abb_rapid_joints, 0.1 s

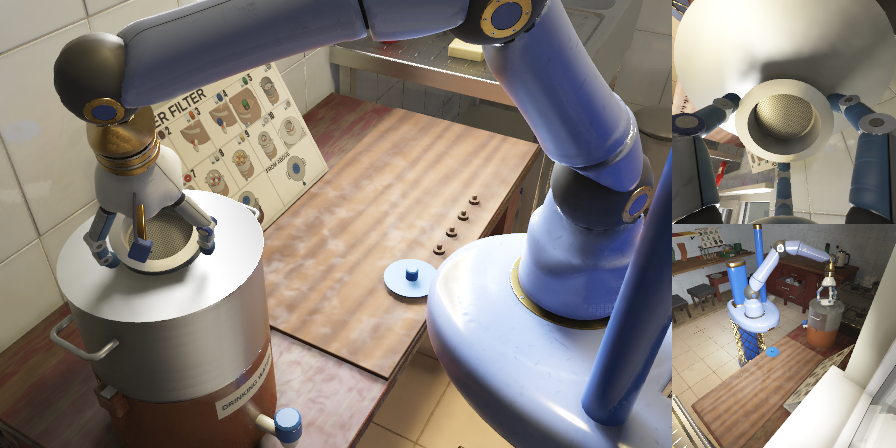R joints -75 33 -25 77 -9 73 32, 409 390 337, 31 -23 -92, 88 44 18, 103, tips 0 -61 147, 52 30 147, -50 29 147. Torso joints 585. Base. Camera -148 672 805, 54 -57 -62, -73 -68 -1
MoveAbsJ [-75.0,32.7,-25.4,77.3,-9.5,72.6,31.5], vmax, fine, tool0;
g_MoveTo 102.9;
Set_thumb [0.0,-60.9,146.7];
Set_index [51.6,29.6,146.5];
Set_middle [-50.2,28.9,146.5];
Set_torso [585.1];
Set_base [0.0,0.0,0.0];

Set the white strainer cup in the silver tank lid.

MoveAbsJ [-74.7,32.6,-25.2,77.3,-9.1,72.5,31.2], vmax, fine, tool0;
g_MoveTo 87.9;
Set_thumb [0.0,-56.4,146.5];
Set_index [45.6,26.2,146.7];
Set_middle [-44.7,25.9,147.4];
Set_base [0.0,0.1,0.0];
